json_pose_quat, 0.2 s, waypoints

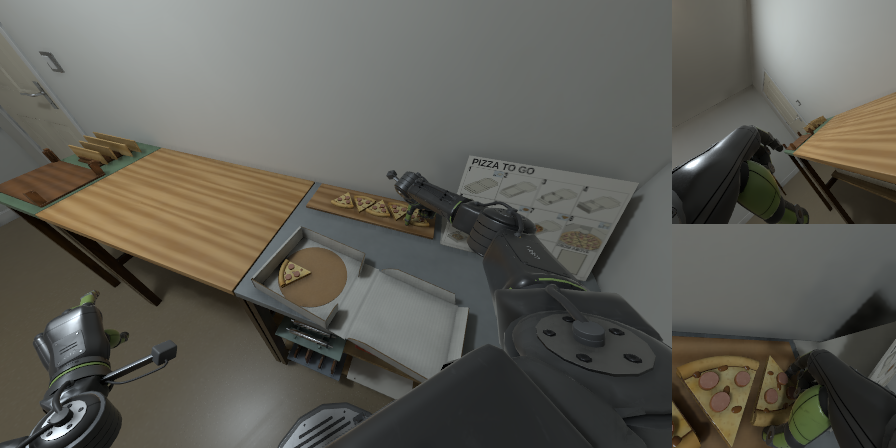R 529 -579 846, 0 0 -100, 3 -100 0, 46, tips 15 5 124, 15 90 125, 6 44 71, -9 40 63, -21 39 56. L 459 279 1002, 68 19 -71, -68 -18 -71, 57, tips 15 2 125, 15 -96 126, 6 -44 74, -10 -40 66, -21 -39 60. Base. Head -26 45. Camera 95 -35 1446, 64 -31 -71, -43 -90 0
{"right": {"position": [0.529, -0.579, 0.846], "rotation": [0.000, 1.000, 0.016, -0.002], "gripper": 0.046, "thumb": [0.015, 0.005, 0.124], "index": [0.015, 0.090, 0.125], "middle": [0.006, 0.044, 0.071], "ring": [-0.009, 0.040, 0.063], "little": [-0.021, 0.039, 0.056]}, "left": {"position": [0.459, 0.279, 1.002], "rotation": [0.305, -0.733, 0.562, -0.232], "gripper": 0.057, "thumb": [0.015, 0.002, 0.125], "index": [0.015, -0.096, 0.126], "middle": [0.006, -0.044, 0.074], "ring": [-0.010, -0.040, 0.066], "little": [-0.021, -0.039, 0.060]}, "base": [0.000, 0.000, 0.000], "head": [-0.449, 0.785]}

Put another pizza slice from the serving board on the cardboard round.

{"right": {"position": [0.529, -0.579, 0.886], "rotation": [0.002, 1.000, 0.023, -0.001], "gripper": 0.032, "thumb": [0.016, 0.011, 0.124], "index": [0.016, 0.083, 0.125], "middle": [0.006, 0.044, 0.067], "ring": [-0.010, 0.042, 0.060], "little": [-0.021, 0.040, 0.055]}, "left": {"position": [0.459, 0.278, 1.002], "rotation": [0.301, -0.733, 0.564, -0.230], "gripper": 0.056, "little": [-0.021, -0.039, 0.059]}, "head": [-0.450, 0.785]}
